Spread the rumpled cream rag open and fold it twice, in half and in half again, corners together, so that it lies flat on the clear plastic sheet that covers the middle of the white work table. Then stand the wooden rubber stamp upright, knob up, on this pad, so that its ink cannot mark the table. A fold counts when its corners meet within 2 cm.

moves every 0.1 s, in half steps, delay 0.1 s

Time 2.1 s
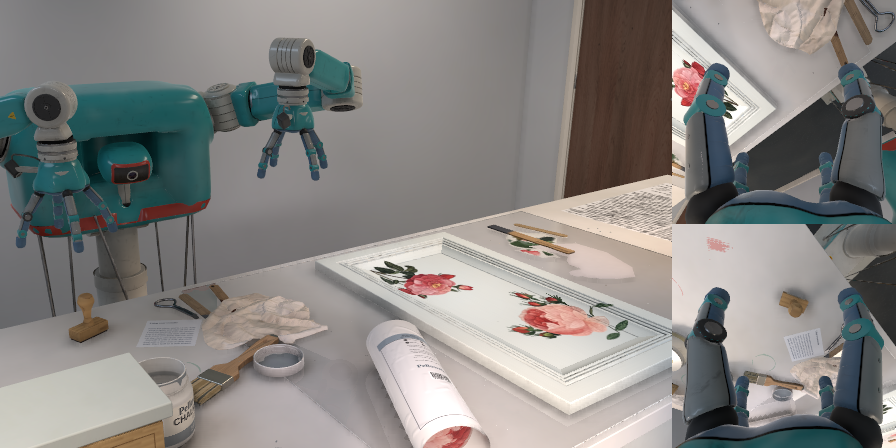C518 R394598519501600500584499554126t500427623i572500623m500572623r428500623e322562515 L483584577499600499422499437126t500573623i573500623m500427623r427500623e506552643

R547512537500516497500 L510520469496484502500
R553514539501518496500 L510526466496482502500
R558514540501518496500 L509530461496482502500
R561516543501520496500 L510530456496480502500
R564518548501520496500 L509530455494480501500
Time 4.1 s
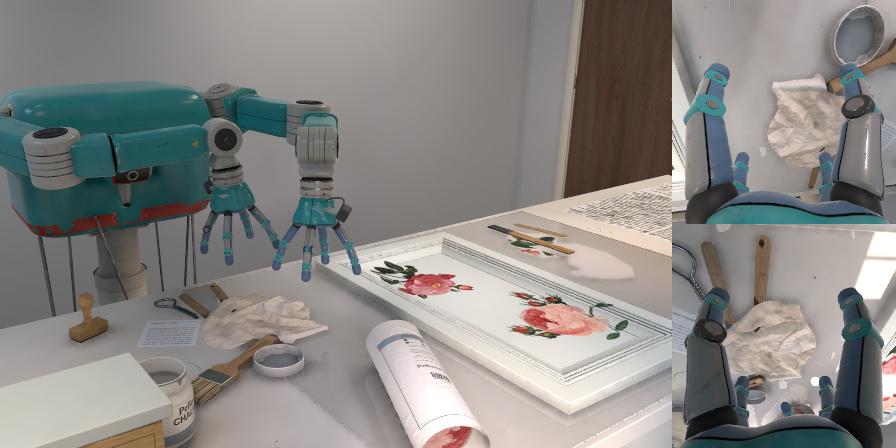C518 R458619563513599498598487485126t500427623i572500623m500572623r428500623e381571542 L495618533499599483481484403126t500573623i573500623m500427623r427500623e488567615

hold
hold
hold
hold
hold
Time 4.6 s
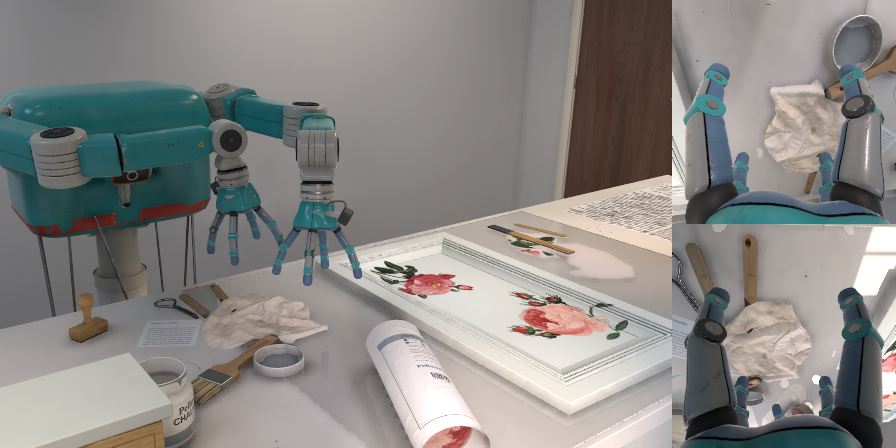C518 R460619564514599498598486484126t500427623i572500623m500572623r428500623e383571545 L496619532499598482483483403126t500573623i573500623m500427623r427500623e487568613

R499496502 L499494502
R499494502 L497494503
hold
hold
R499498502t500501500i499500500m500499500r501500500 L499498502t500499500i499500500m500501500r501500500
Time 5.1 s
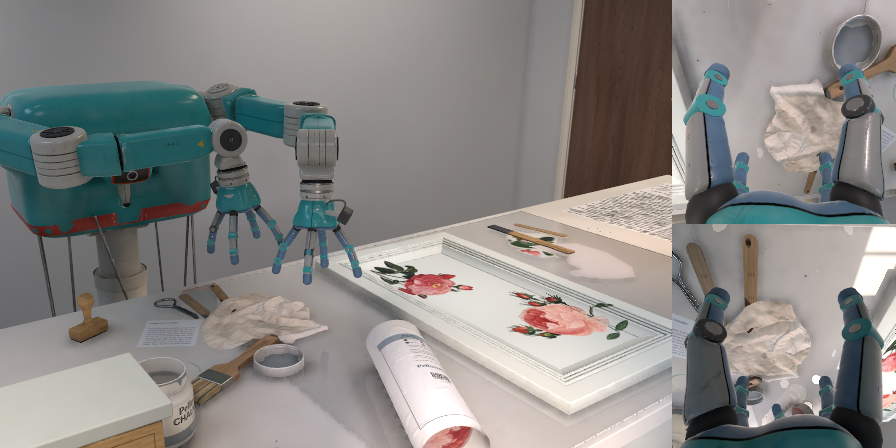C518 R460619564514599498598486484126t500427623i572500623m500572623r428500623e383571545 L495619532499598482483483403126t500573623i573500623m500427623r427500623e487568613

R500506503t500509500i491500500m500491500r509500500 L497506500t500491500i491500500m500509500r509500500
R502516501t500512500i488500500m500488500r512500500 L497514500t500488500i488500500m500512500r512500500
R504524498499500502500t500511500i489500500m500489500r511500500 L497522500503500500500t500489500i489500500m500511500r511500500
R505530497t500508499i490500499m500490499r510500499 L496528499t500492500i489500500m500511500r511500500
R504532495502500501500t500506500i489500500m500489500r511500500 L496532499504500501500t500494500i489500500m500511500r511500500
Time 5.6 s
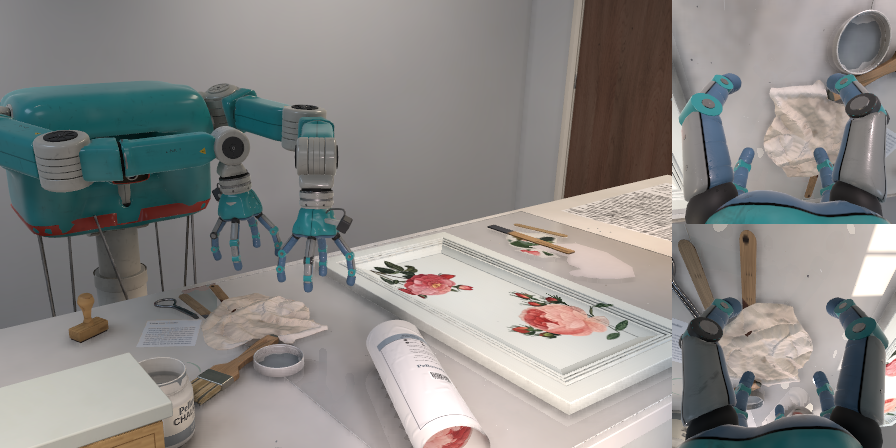C518 R461624564513599498598487484107t500440623i560500624m500560624r440500624e384573546 L495623531499599484483484403107t500560623i560500623m500440623r440500623e486569613

R504534495500500503500t500505500i489500500m500489500r511500500 L496536499504500501500t500495500i489500500m500511500r511500500
R504536495t500505500i488500500m500488500r512500500 L494538501503500500500t500495500i489500500m500511500r511500500
R505534497t500507500i489500500m500489500r511500500 L494536501503500500500t500494500i489500500m500511500r511500500
R507532498500500500500t500508500i489500500m500489500r511500500 L496532499503500500500t500492500i489500500m500511500r511500500
R507530498500500503500t500509500i488500500m500488500r512500500 L494528498503500500500t500491500i488500500m500512500r512500500
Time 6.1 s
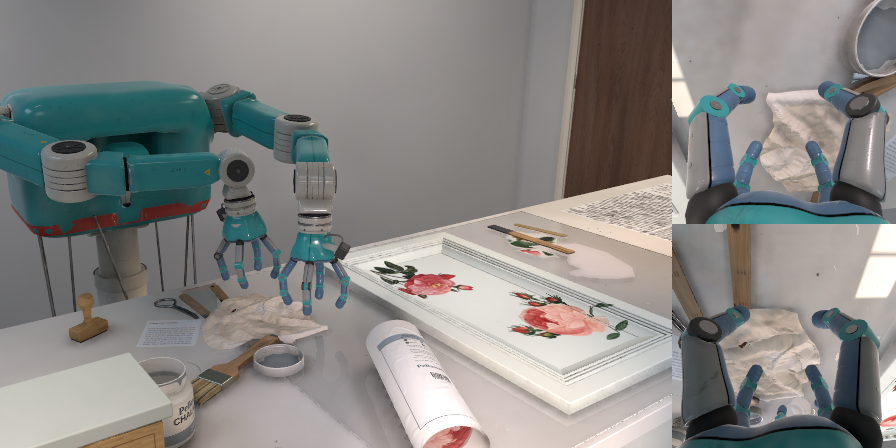C518 R462634562511599498598488484081t500449623i544500623m500544623r456500623e385578548 L494634531499599487483487402082t500551624i544500624m500456624r456500624e482574610

R504524498t500508500i488500500m500488500r512500500 L494524501503500500500t500491500i488500500m500512500r512500500
R503518500t500509500i487500500m500487500r513500500 L496518502503500500500t500491500i487500500m500513500r513500500
R500508500t500512500i487500500m500487500r513500500 L497508500t500488500i487500500m500513500r513500500
Rt500512500i494500500m500494500r506500500 L497500500t500488500i494500500m500506500r506500500
Rt500512500i495500500m500495500r505500500 Lt500487499i494500499m500506499r506500499
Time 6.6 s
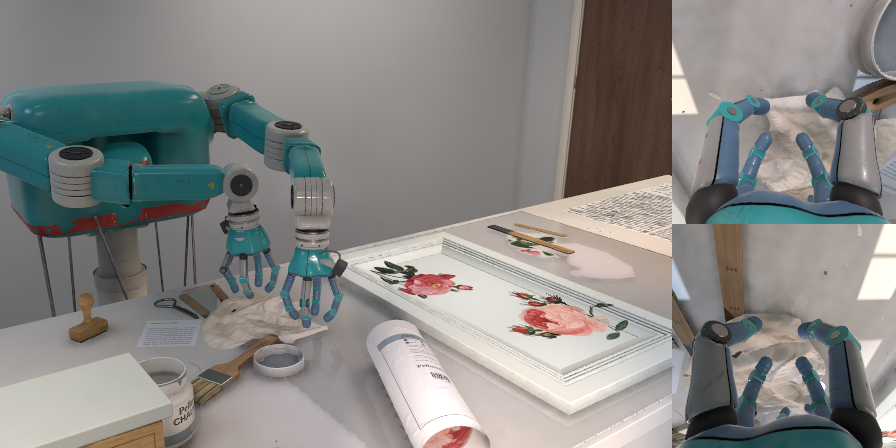C518 R463639562510599498598490484048t500464623i526500624m500526624r474500624e386581552 L493639531499599489483489402049t500536624i527500624m500473624r473500624e477578607

Rt500505500i497500499m500497499r503500499 Lt500495499i493500498m500507498r507500498
Rt500509496i483500493m500483493r517500493 Lt500486494i476500489m500524489r524500489
Rt500504500i499500500m500499500r501500500 Lt500497499i496500499m500504499r504500499
Rt500509497i489500495m500489495r511500495 Lt500486495i485500492m500515492r515500492
R499500502t500499502i507500503m500507503r493500503 L499500502t500503502i510500504m500490504r490500504
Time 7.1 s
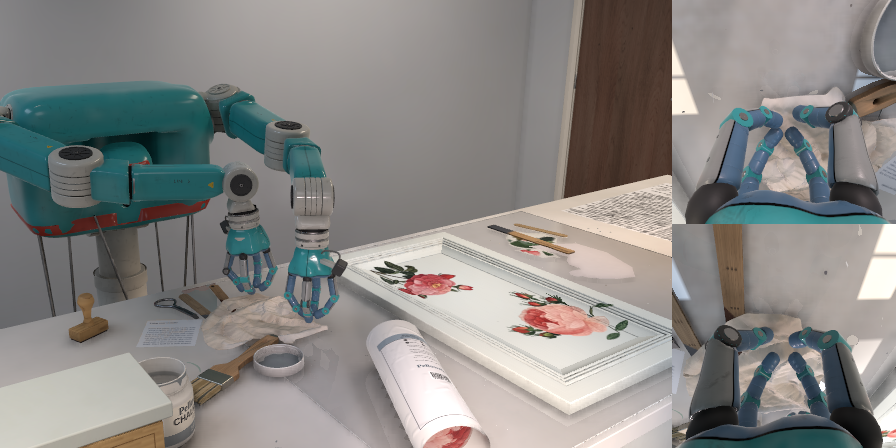C518 R463639562510599498598490484027t500477622i517500621m500517621r483500621e386581551 L493639531499599489483489402020t500521621i512500619m500488619r488500619e477578607

R499502502t500500501 L502502501t500502503i511500504m500489504r489500504
R499506502500500503500 L502504501503500500500
R500508500 L499504502t500502502
R500508500 L497504500
R500506503499500502500 L502506501503500500500
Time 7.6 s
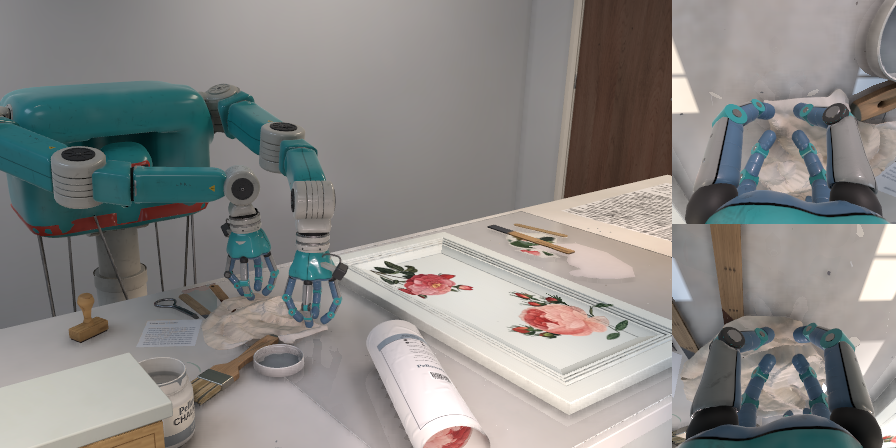C518 R463641561509600498598491484031t500478623i522500623m500522623r478500623e387582553 L493641531499600491483491402031t500523623i522500623m500478623r478500623e475578605

R502504504 L502506501
R502502501502500501500 L499502502
hold
R499500502
hold
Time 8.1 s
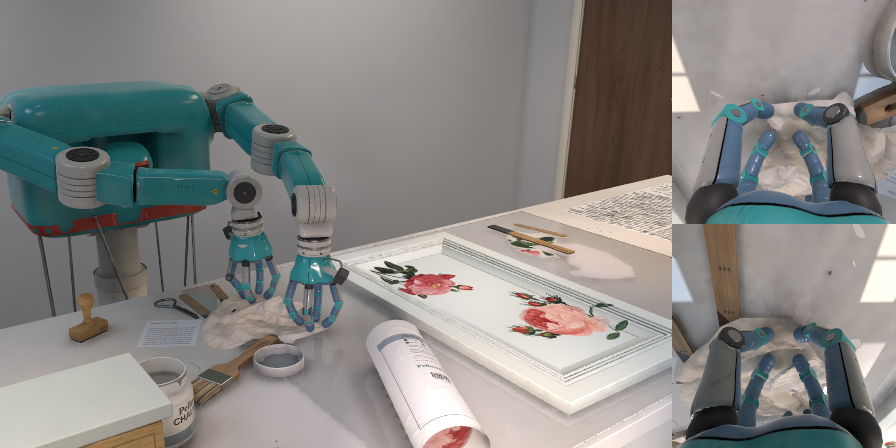C518 R464643562508600499598492484032t500478623i522500623m500522623r478500623e388582555 L494643531499600492483492402032t500523624i523500623m500477623r477500623e471579603

hold
hold
R499498502 L497498500
R497500500
Rt500499501 L494500501
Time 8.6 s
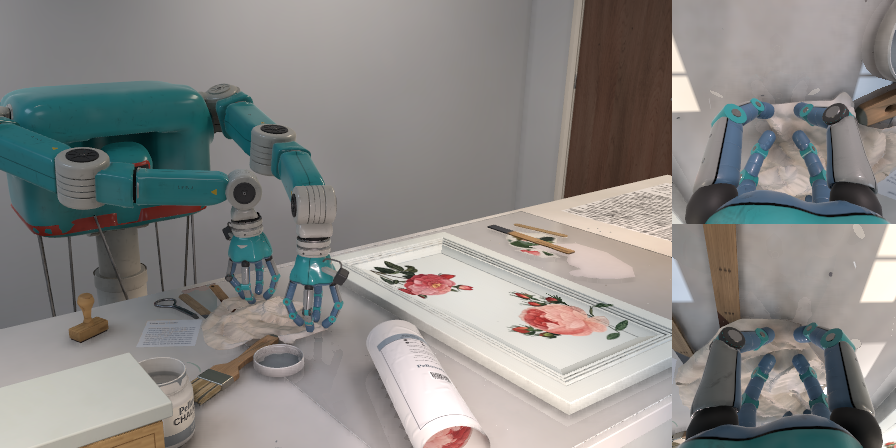C518 R464643562508600499598492484031t500478623i522500623m500522623r478500623e388583554 L494643530499600492483492402032t500523624i523500623m500477623r477500623e470579603

R499502502 L495502503
R499502502t500498501 L496502505
L496500502
Rt500497501 L496500502m500499501
hold
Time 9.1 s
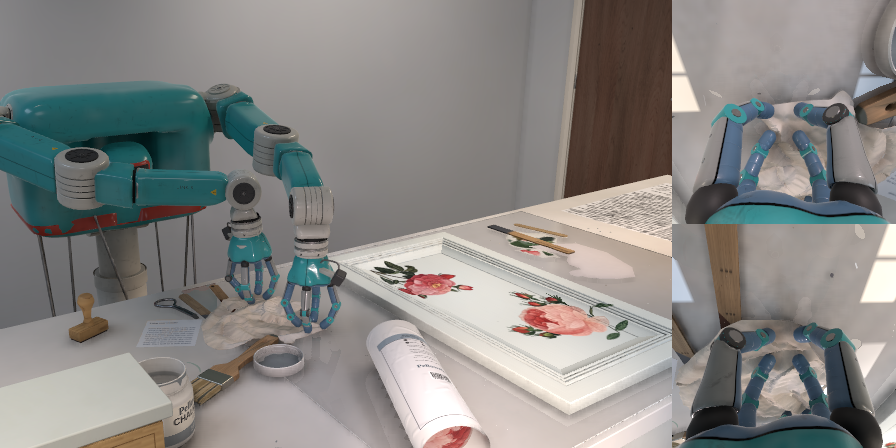C518 R464643562508600499598492484030t500479623i522500623m500522623r478500623e388583554 L493643531499600492483492402031t500523624i523500623m500478622r477500623e472579604

hold
Rt500496501 Lm500498502
Rt500501501i496500500m500496500r504500500 Lt500496499i497500500m500502501r503500500
Rt500511496i482500492m500482492r518500492 L500500500t500492497i490500497m500508497r510500497
Rt500523487i466500478m500466478r534500478 L500502500t500479489i472500484m500527484r528500484
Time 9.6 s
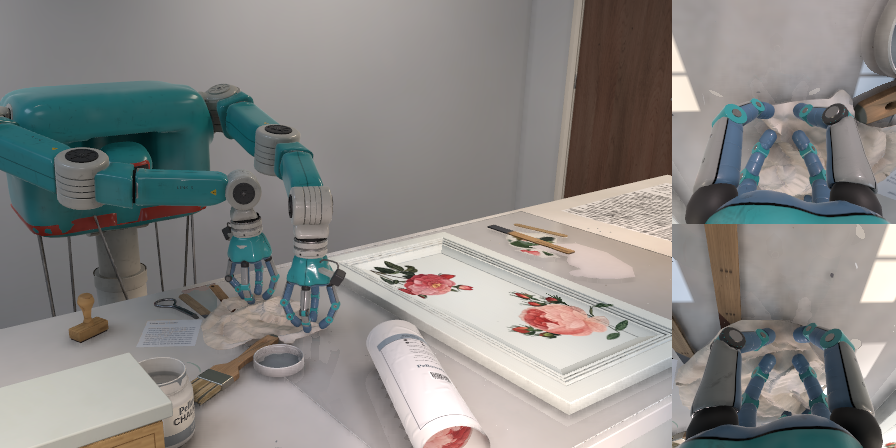C518 R464643562508600499598492484028t500480623i521500623m500521623r479500623e388583554 L492643531499600492483492402028t500521623i522500623m500480623r479500623e472579604

R500502500t500528480i462500468m500462468r538500468 Lt500471480i461500469m500538469r539500469
Rt500492505i512500507m500512507r488500507 Lt500478485i471500477m500529477r529500477
Ri514500508r486500508 Lt500492495i481500487m500520487r519500487
Rt500489506m500512506 L499496502t500497500i489500494m500514494r512500494
Rt500493503 Lt500501502i494500498m500508498r507500498
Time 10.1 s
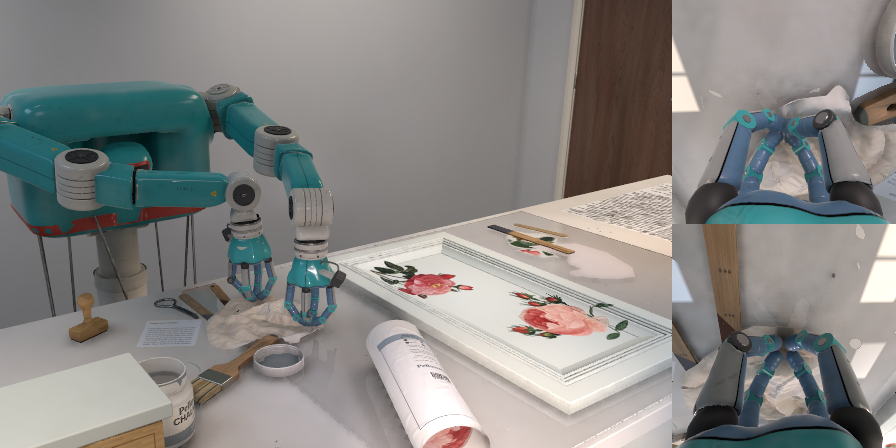C518 R464644562508600499598492484015t500487621i514500622m500515622r486500622e388583554 L493644531499600492483492402000t500504615i507500617m500491617r492500617e472580604

Rt500494502 Lt500503503i497500500m500505499r503500500
Rt500493503r497500501 Lt500504503i499500500m500503500r501500500
Rt500497503i499500501m500498501r500500501 Li500500501m500502500r501500500
Rt500501500i495500498m500495498r505500498 Lt500497499i493500496m500509496r508500496
Rt500515492i475500486m500475486r525500486 Lt500494497i490500494m500512494r510500494
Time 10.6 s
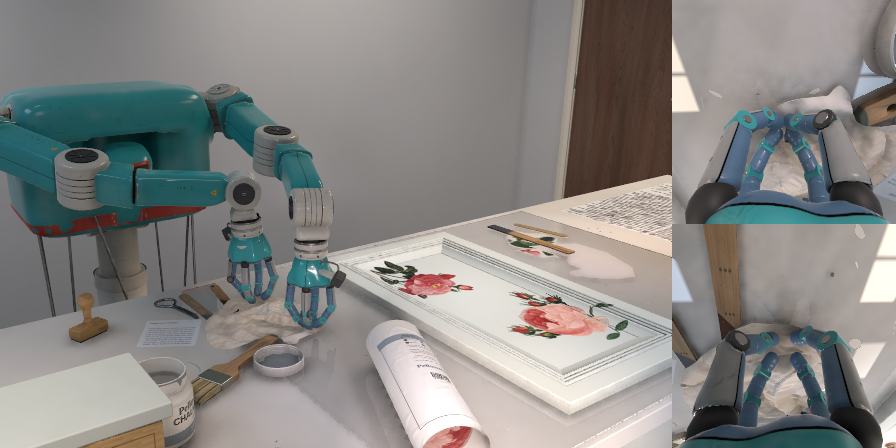C518 R464643562508600499598492484020t500485622i518500623m500518623r483500623e388583554 L493644531499600492483492402005t500508620i509500620m500490620r491500620e472580604

Rt500526481i462500469m500463469r537500469 Lt500495498i492500495m500510495r509500495
Rt500523483m500469473r531500473 Lt500499500i495500498m500508497r506500498
Rt500516489i477500482m500477482r522500482 Lt500501501i497500499m500505499r503500499
Rt500492504i507500505m500507504r492500505 Lt500502502i499500501m500503500r501500500
Rt500501500i496500499m500495499r504500499 Lt500502502i500500501m500502500r500500501
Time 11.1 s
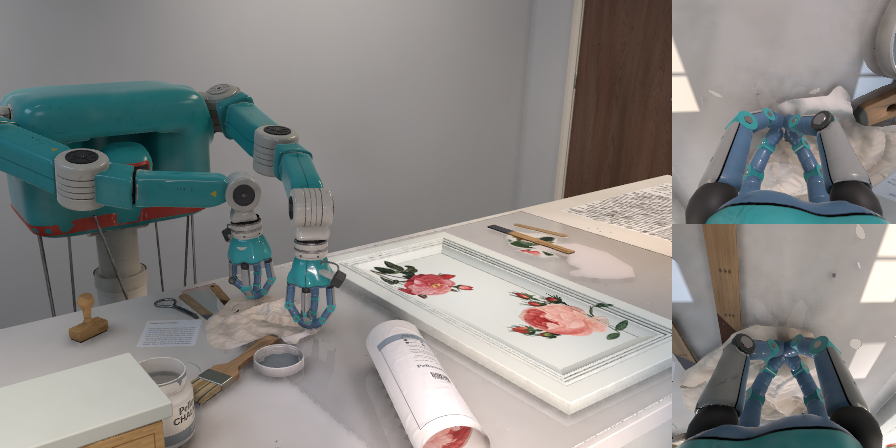C518 R464644562508600499598492484000t500493618i505500617m500506617r495500617e388583554 L493644531499600492483492402003t500507620i508500620m500490621r491500620e472580604

Rt500509495i485500490m500484490r515500491 Lt500502502i501500501m500501500r499500501
Rm500483489r516500490 Lt500502501
Rt500493504i509500505m500507504r491500505 Li502500501m500500501r499500501
Rt500494504i507500505m500506504r493500505
Rt500499501i501500501m500500501r499500501 Lt500495498i494500497m500508497r507500497
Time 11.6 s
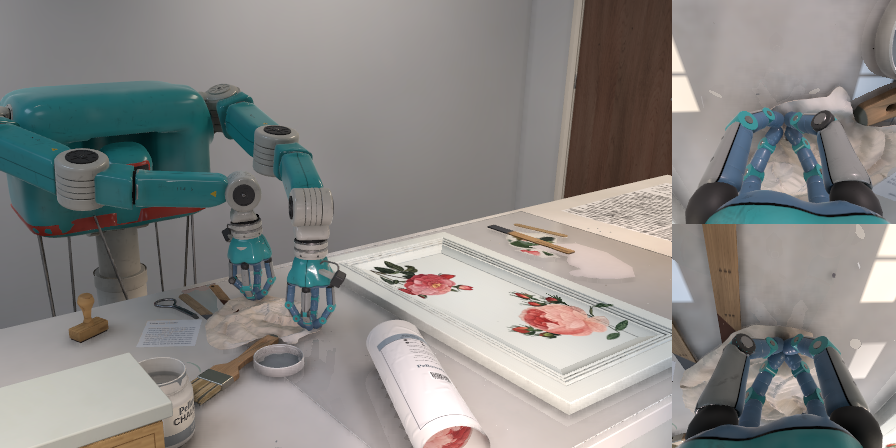C518 R464644562508600499598492484006t500490621i508500620m500510621r492500620e387583554 L493644531499600492483492402006t500510622i510500621m500490622r490500621e472580604

Rt500497502i502500502m500503502r497500502 Lt500488493i484500490m500517490r516500490
Rt500503499i493500497m500494497r506500497 Lt500484490i478500484m500523483r522500484
Rt500513492i479500486m500479486r520500486 Lt500488492i480500486m500521485r520500486
Rt500522484i468500472m500468473r532500473 Lt500491494i483500489m500519488r518500488
Rt500519486i473500476m500473477r527500477 Lt500492495i485500491m500518489r517500490
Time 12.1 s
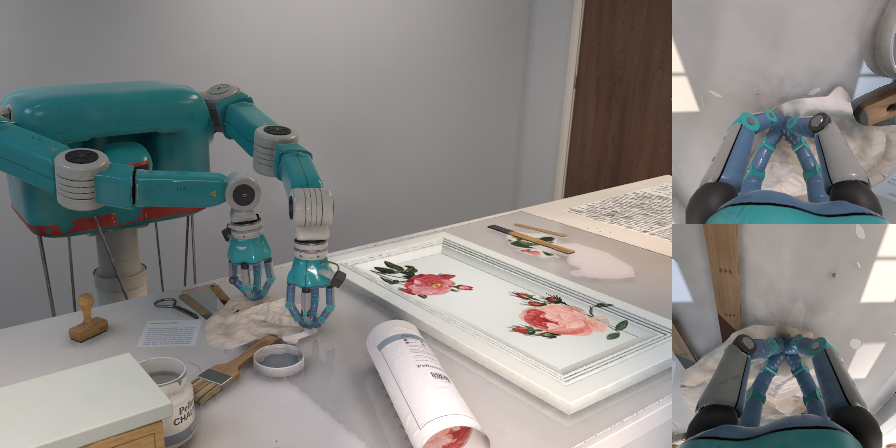C518 R464644562508600499598492484001t500493620i505500620m500507620r495500619e387583554 L493644531499600492483492402000t500504619i506500620m500491621r492500620e472580604

Rt500494503i506500503m500506503r493500504 Lt500493496i487500492m500517490r515500491
Rt500499500i498500499m500498499r501500500 Lt500494496
Rt500508496i486500491m500486492r513500492 Lt500494497i489500493m500515491r513500492
Rt500517489i475500480m500475481r524500481 Lt500495497i490500494m500514492r512500493
Ri476500481 Lt500496498i491500495m500513493r511500494
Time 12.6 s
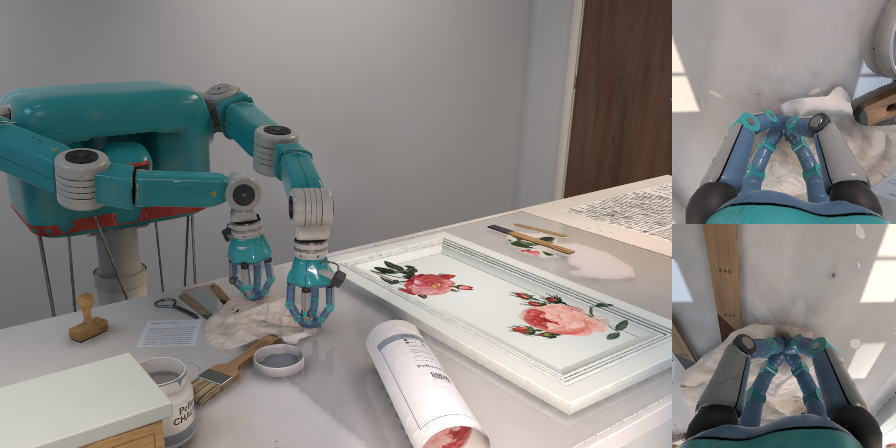C518 R464644562508600499598492484001t500492620i505500620m500507620r495500620e387583554 L493644531499600492483492402000t500504620i506500620m500491621r492500621e472580604

Rt500496503i506500503m500504503r494500503 Lt500497498i492500496m500512494r510500495
Rt500500501i498500499m500498499r502500500
Rt500500503i500500503m500500503r499500504 Lt500488491i480500485m500524483r522500484
Rt500502502i499500502r501500502 Lt500478481i468500469m500536466r534500467
Rt500503501i498500501m500497501r502500501 Lt500475477i465500462m500539459r537500461
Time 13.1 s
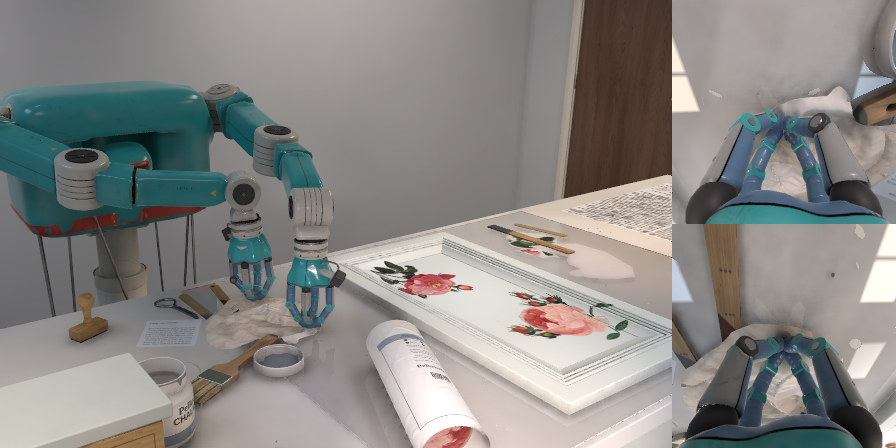C518 R464643562508600499598492484004t500492623i507500623m500509623r493500623e388583554 L493644531499600492483492402000t500504620i506500620m500491621r492500621e472580604

Rt500505500i494500501m500494500r506500501 Li466500463
Rt500506500i493500502m500493500r507500502
Rt500506500i492500501m500491501r508500501
Rt500508499i493500499m500489499r508500499
Rt500518489i474500485m500472484r526500485
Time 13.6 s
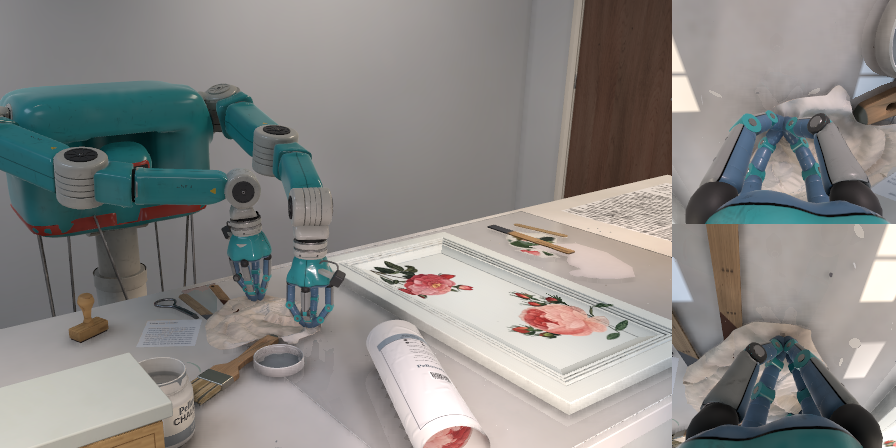C518 R464643562508600499598492484002t500494626i505500627m500509628r495500627e388582554 L492644531499600492483492402000t500504619i505500619m500491621r494500620e472580604

Rt500530476i455500463m500453462r544500463
Rt500538463i447500440m500445439r552500440
Rm500446440
Rt500536466
Rt500535466
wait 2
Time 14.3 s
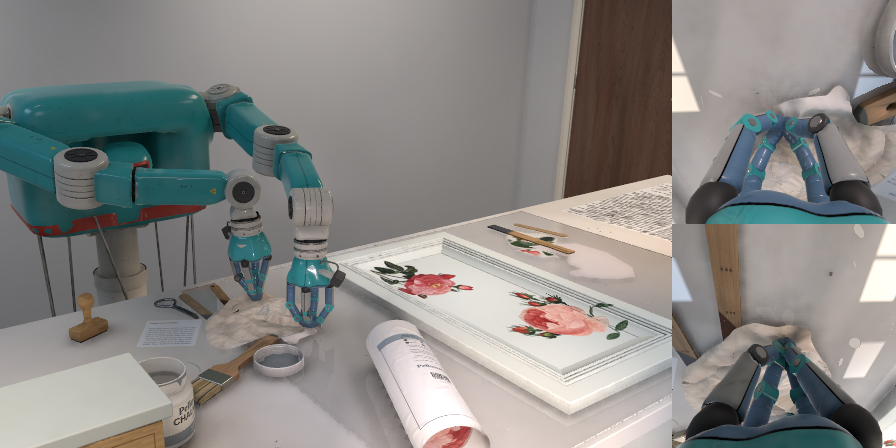C518 R464643562508600499598492484000t500497624i503500627m500505627r497500627e388582554 L492644531499600492483492402000t500504619i505500619m500491621r494500620e472580604

hold
hold
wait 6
R497502500 L500492500
R497496500 L498486499
R497490500 L498480499i467500464
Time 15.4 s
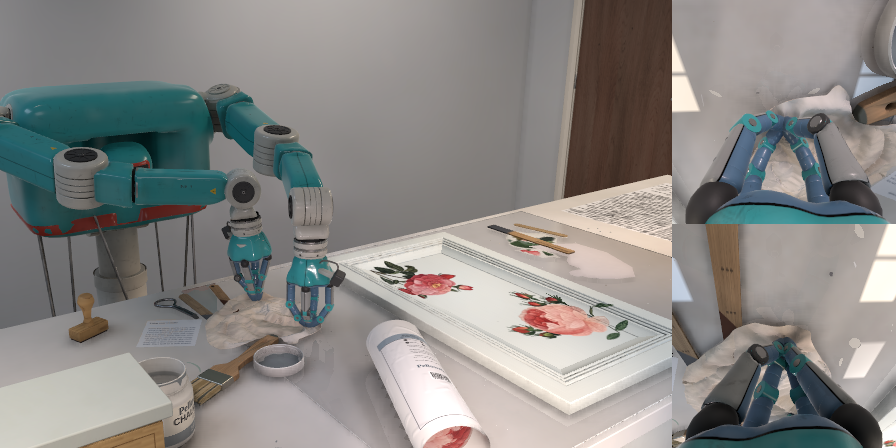C518 R464643562508600499598492484000t500497624i503500627m500505627r497500627e387582554 L492643531499600492483492402000t500504619i505500619m500491621r494500620e472580604

R497482503 L497474500
R497480503 L497474500
R499480502 L497476500t500477479
R500482500 L497480500
R502484501t500500499i497500498m500496498r503500498 L497484500i468500465
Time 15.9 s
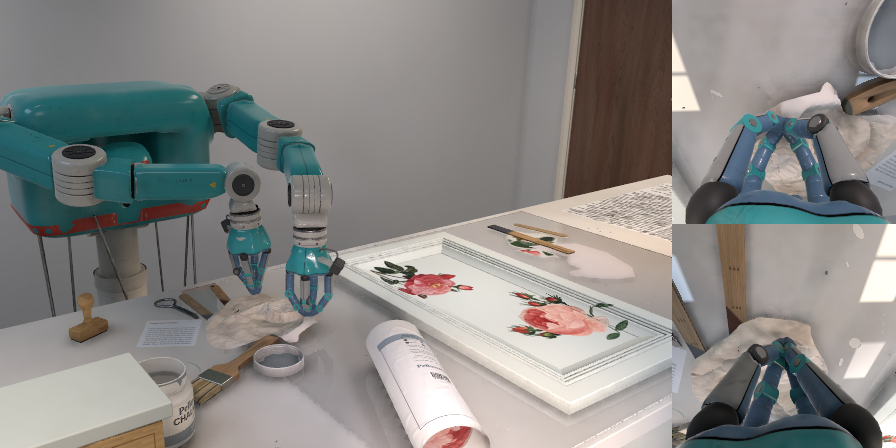C518 R463639561508600499598492484000t500497624i503500627m500505627r497500627e387581553 L492638530499600492483492402000t500502619i504500619m500491621r494500620e474577604

Ri500500497m500498496r500500497 L499490502
Ri499500496r501500496 L499494502
Rt500507496i491500493m500489492r509500493
Rt500519487i474500479m500472478r526500479
Rt500523484i469500474m500467473r531500474
Rt500526480i465500468m500464467r534500468
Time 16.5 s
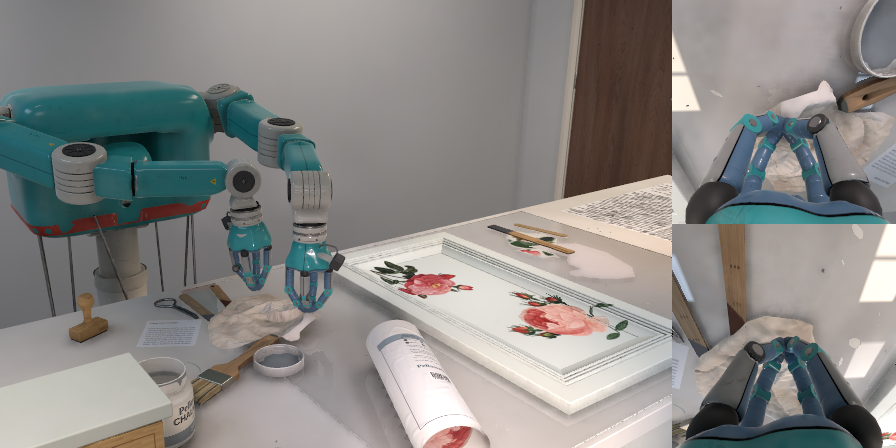C518 R464638561508600499598492484000t500496623i504500624m500506625r496500624e387580553 L492636530499600492483492402000t500502619i504500619m500491621r494500620e474576605

Rt500527479i464500465m500462464r536500465
hold
Rt500527478 L499498502
Rt500526479
hold
Rt500527477i463500463m500462462r537500463
hold
Rt500528477i462500462m500461461r537500462
Rt500529475i461500459m500460458r538500459
Rt500529476r538500460
Rt500528476i462500460m500460459
Rm500461459
hold
Rm500460459
Ri462500459m500460458
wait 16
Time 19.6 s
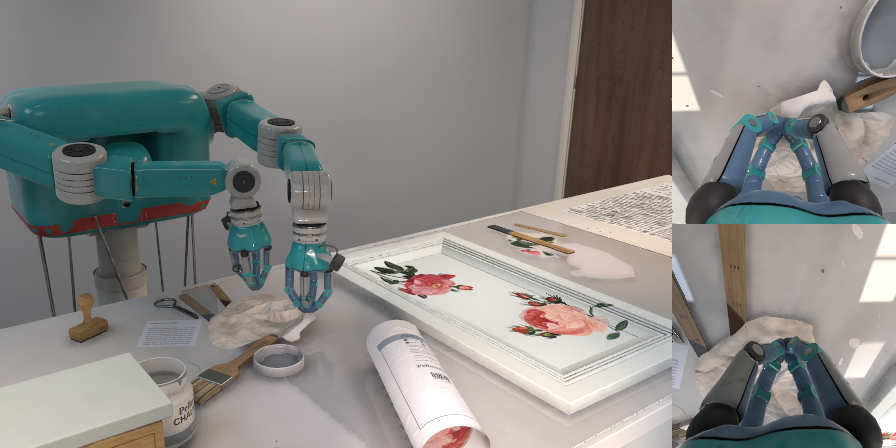C518 R464638561508600499598492484000t500496623i504500624m500505624r496500624e387580553 L492636530499600492483492402000t500502619i504500619m500491621r494500620e474576604

hold
hold
hold
hold
hold
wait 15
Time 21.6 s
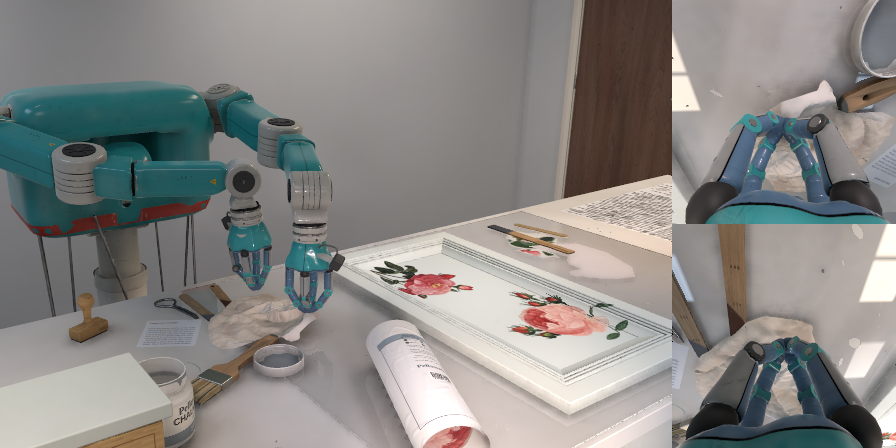C518 R464638561508600499598492484000t500496623i504500624m500505624r496500624e387580553 L492636530499600492483492402000t500502619i504500619m500491621r494500620e474576604

hold
hold
hold
hold
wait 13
R494488501500500497500 L494490501498500499500
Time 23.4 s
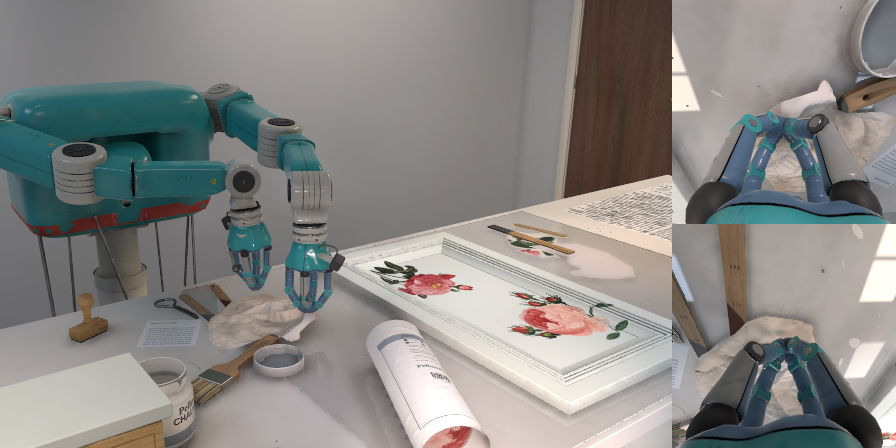C518 R464638561508600499598492484000t500496623i504500624m500505624r496500624e387580553 L492636530499600492483492402000t500502619i504500619m500491621r494500620e474576604

R489480501499500494500 L493482499496500499500
R486474501499500494500 L490476500494500501500
R487470503501500493500 L488472498494500501500
R486466501502500491500 L487466497493500499500
R483464502503500490500 L484464497490500500500
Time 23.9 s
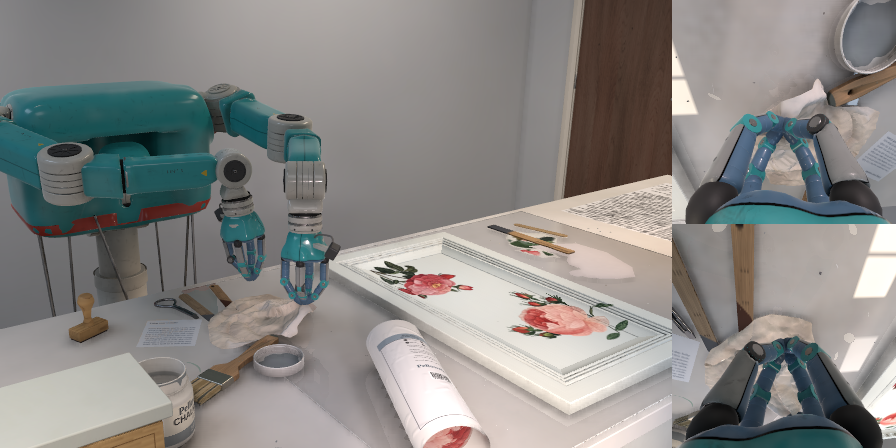C518 R461632562513599499598487484000t500496623i504500624m500505624r496500624e384579547 L490631529499599488483488402000t500502619i504500619m500491621r494500620e479574607

R483460502503500490500 L484462500490500500500
R485460503502500488500 L484462500492500501500
R483458504502500488500 L483458499492500501500
R482456503503500490500e475484471 L483456499490500500500
R482456503505500488500 L487454500491500498500
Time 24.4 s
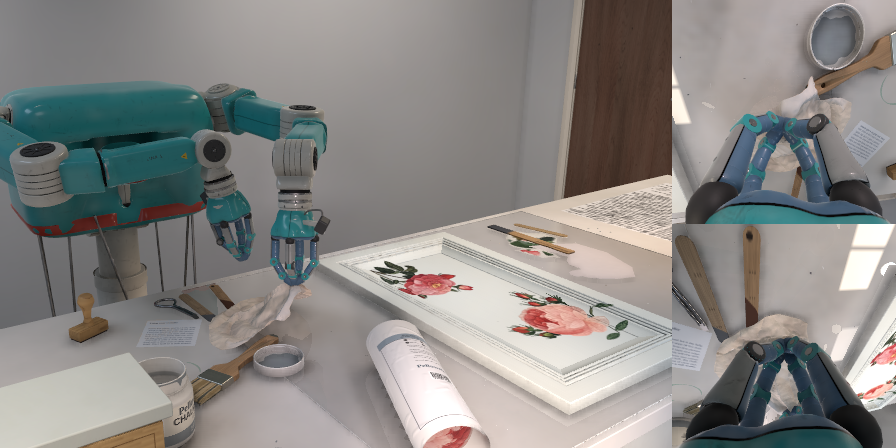C518 R457621562524597501596477483000t500496623i504500624m500505624r496500624e377577538 L486621528500598479483479404000t500502619i504500619m500491621r494500620e485569612

R483456504505500488500 L487456500493500499500
R485458503506500489500 L486456498493500499500
R485458503506498489500 L486458501491500498500
R486460504506498489500 L489460501491500498500
R488462505506500489500 L489462501493500499500
